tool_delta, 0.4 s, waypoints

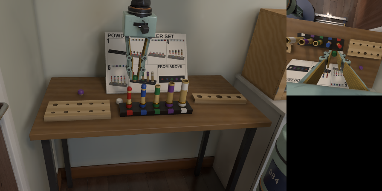R -9 399 911, -2 100 0, -99 -2 -17, 23. Base. Camera 1368, 3 48 87, 100 -6 0

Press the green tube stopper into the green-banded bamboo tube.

R526423465503501500477 B500500500
